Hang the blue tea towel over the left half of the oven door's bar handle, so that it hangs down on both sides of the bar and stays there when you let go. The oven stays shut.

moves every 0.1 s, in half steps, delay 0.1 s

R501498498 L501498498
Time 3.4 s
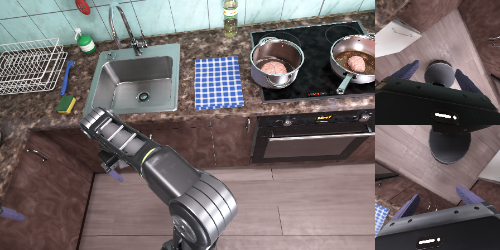C557 R423684326500600500427500431110e486605271 L322684278500600500573500569110e366609206

R498500499
R494506501499504504500
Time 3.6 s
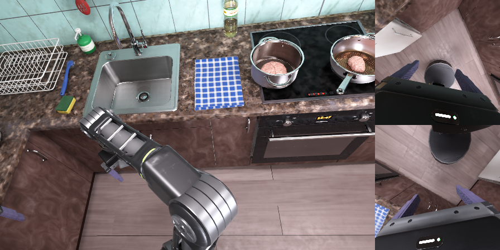C557 R423684326500600500427500431110e486605271 L322684278500600500573500569110e366609206

R483516505498510509500
R473526512499518514500
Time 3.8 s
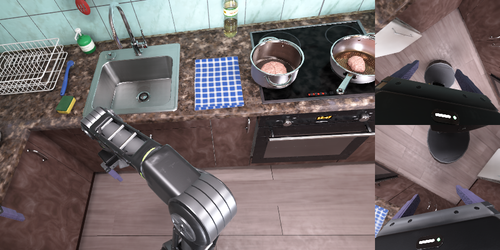C557 R422685327498600499426498433110e486605271 L322684278500600500573500569110e366609206

R462534518497526520500
R453540524494534526500
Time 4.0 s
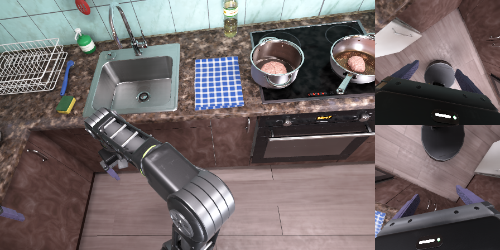C557 R418689329492600499421493439110e485605272 L322684278500600500573500569110e366609206

R449546531493542531500
R447552540492552532500
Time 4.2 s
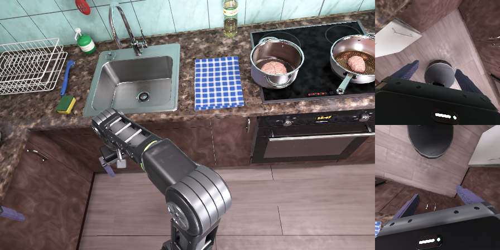C557 R413694332482598498414483451110e484606275 L322684278500600500573500569110e366609206

R449556554492562532500
R457560566494568533500
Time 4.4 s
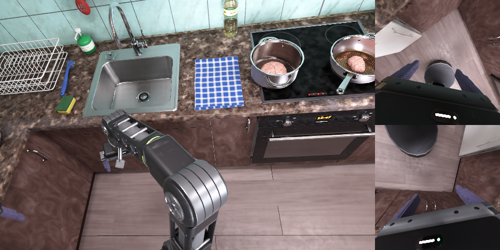C557 R407700337470595500409471471110e483606278 L322684278500600500573500569110e366609206

R473562578494576533500
R491562591495584532500e482510535
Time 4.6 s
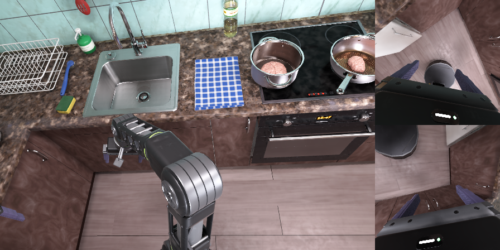C557 R403707345459591506409460497110e481607283 L322684278500600500573500569110e366609206

R517566601496590527500e477510532
R545568607501594524500e474510533
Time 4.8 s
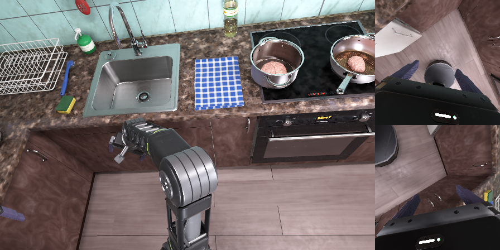C557 R402714355454587518417450526110e480609287 L322684278500600500573500569110e366609206

R579566607505596519500e475512531
R608560599509594515500
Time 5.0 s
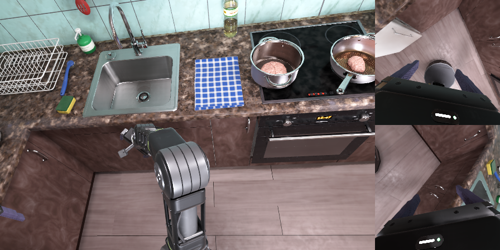C557 R408722367456583534436444553110e476610291 L322684278500600500573500569110e366609206

R631552589514592511500
R650542575519588508500
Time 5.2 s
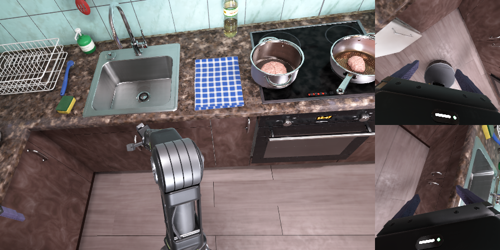C557 R421729378467580550461440570110e474611294 L322684278500600500573500569110e366609206

R663528556522582502500
R665514540525574497500
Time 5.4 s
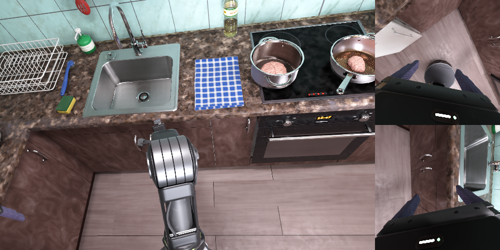C557 R438733386483575564486434574110e471613297 L322684278500600500573500569110e366609206

R655500524525564494500e474514520
R642490511525556492500e472510516
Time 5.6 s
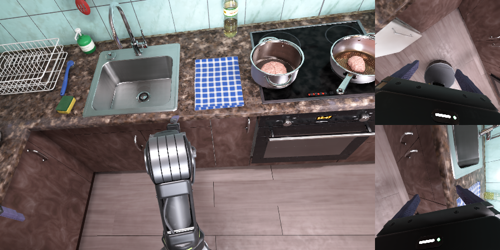C557 R455734389502569572505428569110e469614299 L322684278500600500573500569110e366609206

R621482502525546492500e476510514
R600480493521538493500e481508511
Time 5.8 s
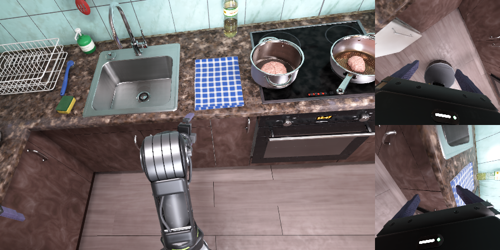C557 R470733391518562576515422560110e467615300 L322684278500600500573500569110e366609206

R573480492516528493500e485506509
R546486493511516493500e487506507
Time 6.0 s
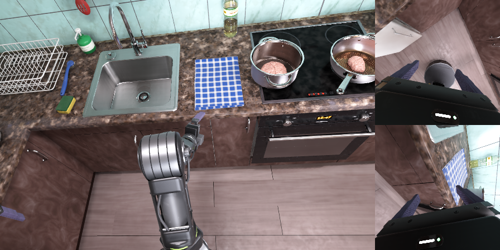C557 R480731390529556577521417552110e465616301 L322684278500600500573500569110e366609206

R524492496505508497500
hold
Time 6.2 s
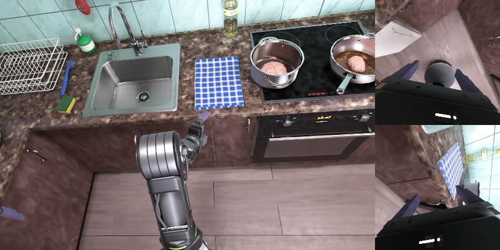C557 R484730390534553578521415549110e464616302 L322684278500600500573500569110e366609206

hold
hold
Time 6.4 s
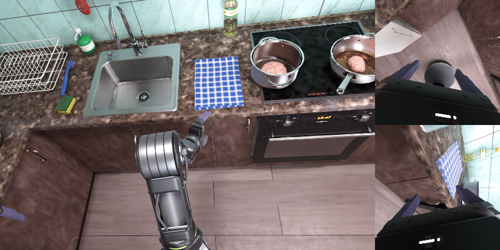C557 R484730390534553577522415548110e464616302 L322684278500600500573500569110e366609206

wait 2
R501498496
hold
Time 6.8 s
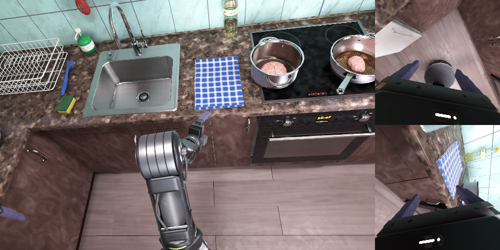C557 R484730390535553577522415548110e464616302 L322684278500600500573500569110e366609206

R500496497
hold
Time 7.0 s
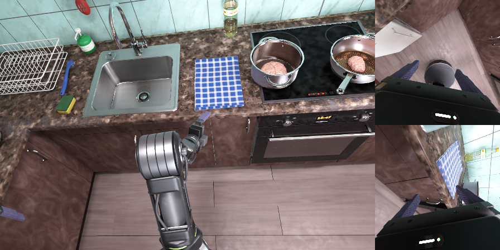C557 R484729389535553577522415548110e464616302 L322684278500600500573500569110e366609206

hold
R496512530500498500500
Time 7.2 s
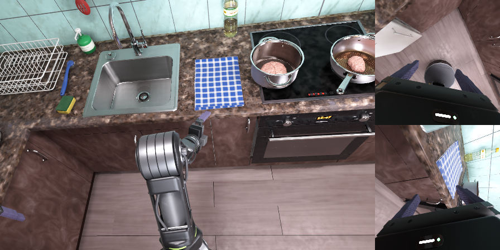C557 R484729389534553577522415548110e464616302 L322684278500600500573500569110e366609206

R490524564500496500500
R487528574500494500500
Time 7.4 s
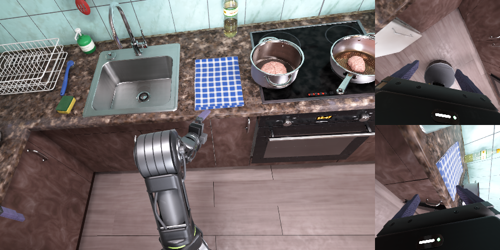C557 R483731394534553578521415549110e462617304 L322684278500600500573500569110e366609206

R486526571500494500500
R486524571500494500500
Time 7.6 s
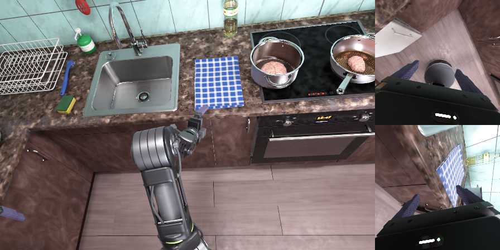C557 R482735403532553578520415549110e458622309 L322684278500600500573500569110e366609206

R486524571502494501500
R490526564502494501500
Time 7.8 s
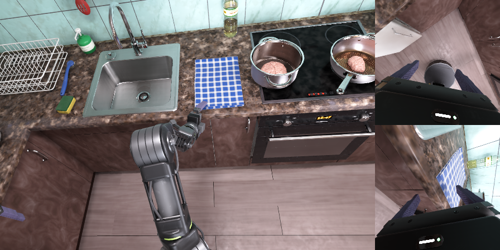C557 R481737409531553579519415550110e456627313 L322684278500600500573500569110e366609206

R492528552
R493530538500496500500
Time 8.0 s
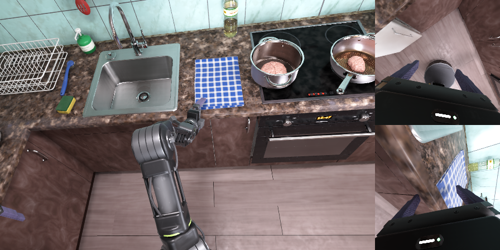C557 R480741418529553580518415550110e454632317 L322684278500600500573500569110e366609206

R496530525
R498524512
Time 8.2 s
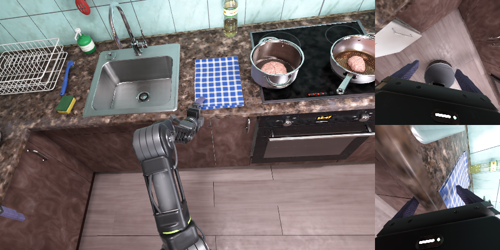C557 R479745422529553580517415550110e453637321 L322684278500600500573500569110e366609206

R500516500
R500508490504500501500
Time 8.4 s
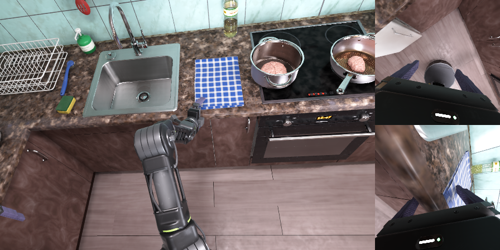C557 R479747423528553580517415550110e453640322 L322684278500600500573500569110e366609206

R501508480507500498500
R502508463512500494500
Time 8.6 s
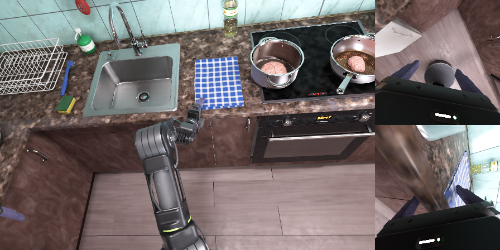C557 R479747422529550582517414547110e453641323 L322684278500600500573500569110e366609206

R500510452518500494500
R501510447521500493500
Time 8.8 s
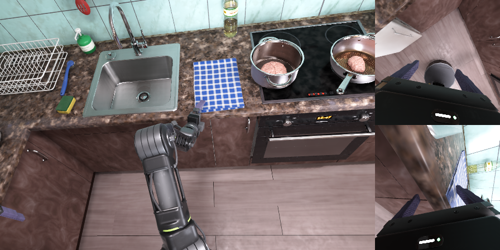C557 R479748418530544585515410542110e452641323 L322684278500600500573500569110e366609206

R503510446522500492500e474532510
R504508444520500491500e471536510
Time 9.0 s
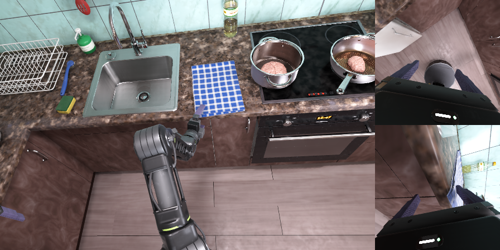C557 R479748413531536588512407534110e451644324 L322684278500600500573500569110e366609206

R504506450520500491460e473542512
R507494475525500492460e474546513
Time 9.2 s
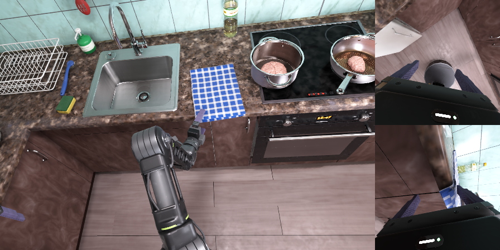C557 R479749409531529590510404528110e448648325 L322684278500600500573500569110e366609206

R509478502527500491460e470550509
R508470519529502490500e463550504
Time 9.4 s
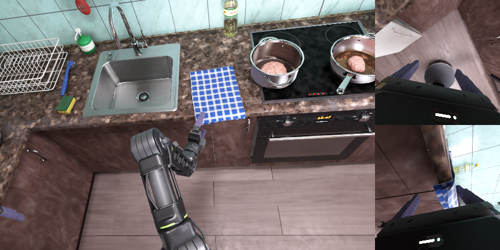C557 R480748406532517593506402516110e445653327 L322684278500600500573500569110e366609206

R501470521526500490500e457552499
R500474516522500492462e464542497
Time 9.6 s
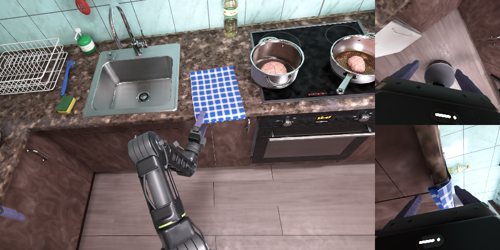C557 R481745409533506594502400506096e441658327 L322684278500600500573500569110e366609206

R501478508515500494500e477528497
R501480496e484510495
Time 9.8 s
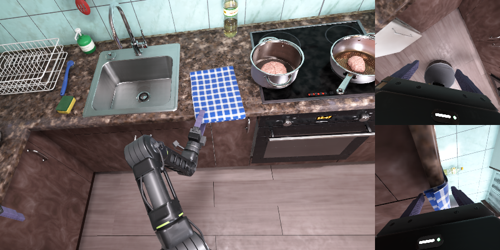C557 R480742410533499595500400499078e437663327 L322684278500600500573500569110e366609206

R499482482503500500500e482496491
R498486468e473498486
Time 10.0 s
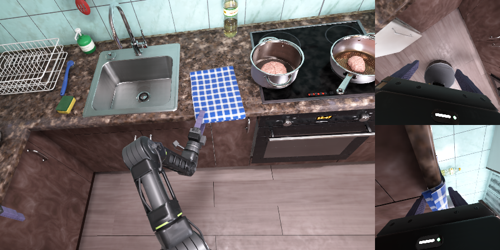C557 R481740410533497595499400497062e435664326 L322684278500600500573500569110e366609206

R498490460e464502481
R500488472e470502483
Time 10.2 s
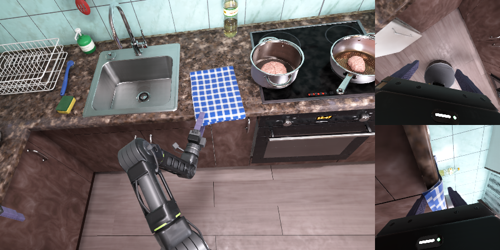C557 R480739406532497595499400497062e433663325 L322684278500600500573500569110e366609206

R500486487500502500460e476500486
R501482496500502500460e484488487
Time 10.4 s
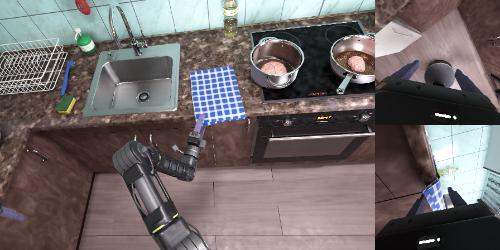C557 R480738403532497595499400497062e429663323 L322684278500600500573500569110e366609206

R500480497497500500460e487484487
R503482497496500502460e486484486
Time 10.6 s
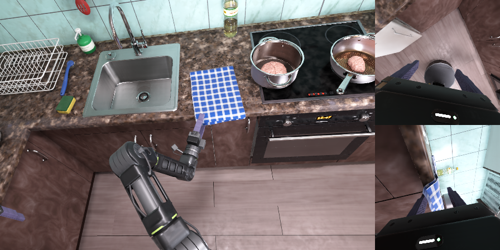C557 R480736403533497594499400498055e427662321 L322684278500600500573500569110e366609206

R501486498496500502460e487488487
R501490498497502500460e484494487
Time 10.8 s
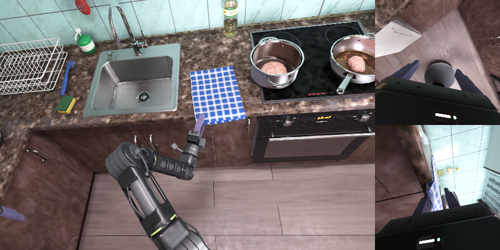C557 R480735403533499595500400499037e426660320 L322684278500600500573500569110e366609206

R500488497500500500467e482502488
R500492497e488504493
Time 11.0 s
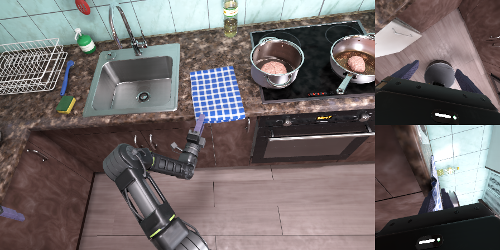C557 R480734403533500594500400500019e424659318 L322684278500600500573500569110e366609206

Re498500499
hold
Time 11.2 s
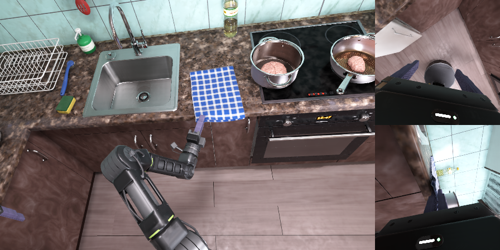C557 R480733403533500595500400500004e422659317 L322684278500600500573500569110e366609206

hold
R501498498
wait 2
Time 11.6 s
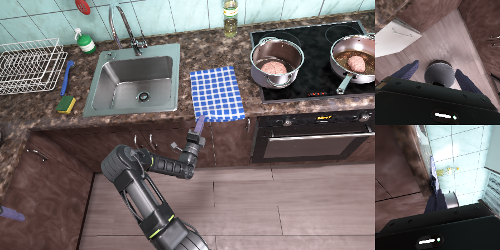C557 R480733403533500595500400500004e423659318 L322684278500600500573500569110e366609206

R508470491502514507500e482476478
R513444484504528514500e477448461
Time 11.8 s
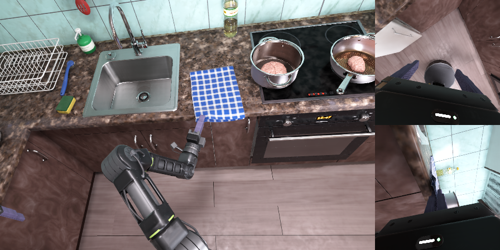C557 R481733403534500594500400500004e423659318 L322684278500600500573500569110e366609206

R513436480503534518500e494426459
R516436480503534518500
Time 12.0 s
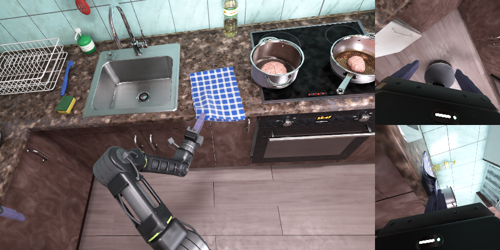C557 R482726401545501590506400498004e420654313 L322684278500600500573500569110e366609206

R515436478503534515500
R516436480503534515500
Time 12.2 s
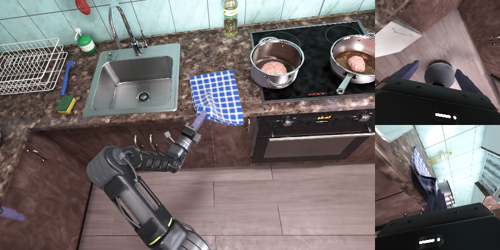C557 R484719399555504583513401496004e421645309 L322684278500600500573500569110e366609206

R520436478506534518500
R527436476507532516500
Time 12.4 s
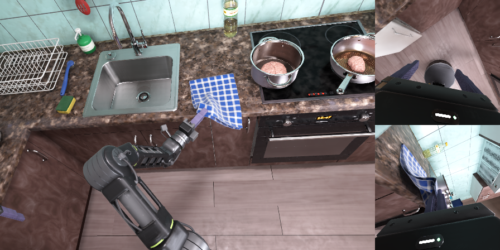C557 R485712397565507575518402493004e424637306 L322684278500600500573500569110e366609206

R537434473509532515500
R548432469512532514500
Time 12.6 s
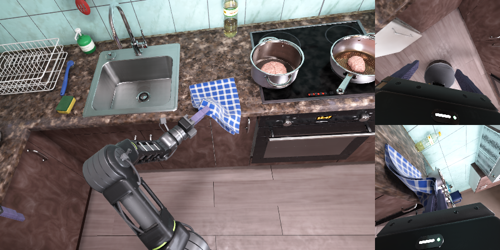C557 R488705394573509567523403488004e428630303 L322684278500600500573500569110e366609206

R559430465514530514500
R566430463517530511500
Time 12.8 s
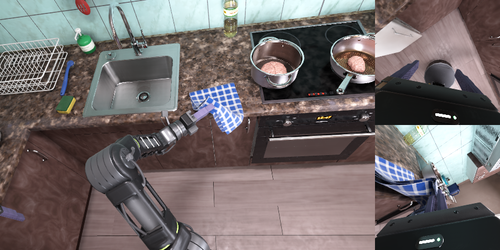C557 R494698391580511559527406481004e433624300 L322684278500600500573500569110e366609206

R570434464517530511500
R573436464515528510500e545470482
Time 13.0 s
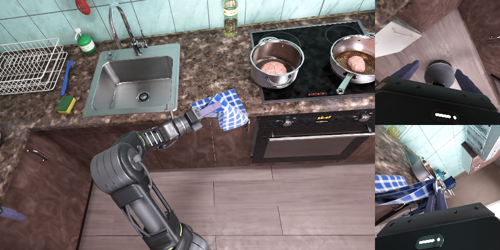C557 R502690387586511550529408472004e439619298 L322684278500600500573500569110e366609206

R579446466514522508500e544474484
R583460469514518508500
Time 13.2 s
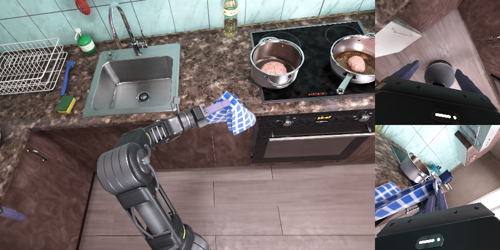C557 R510683383590513542529411464004e445616295 L322684278500600500573500569110e366609206

R591474473512512504500
R594486478510504503500
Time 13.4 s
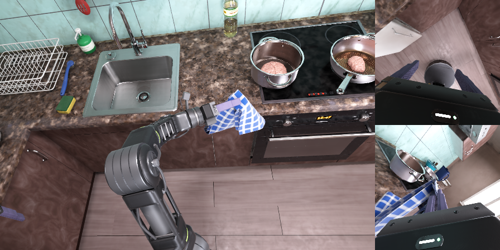C557 R520680380592514537530414458004e450613294 L322684278500600500573500569110e366609206

R597498481507500503500e555490498
R602506482506496502500e554496503
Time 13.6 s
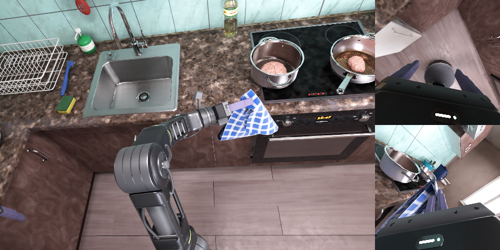C557 R530679378592514536530416455004e456611293 L322684278500600500573500569110e366609206

R604510486506494499500e543502507
R603512490506492499500e536506513
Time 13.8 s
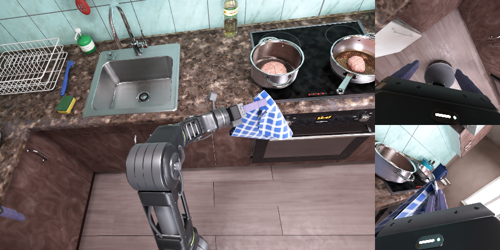C557 R542680377592513538531417454004e462611293 L323684278500600500573500569110e366609206

R599510498506492502500e528512523
R597510506504490501500
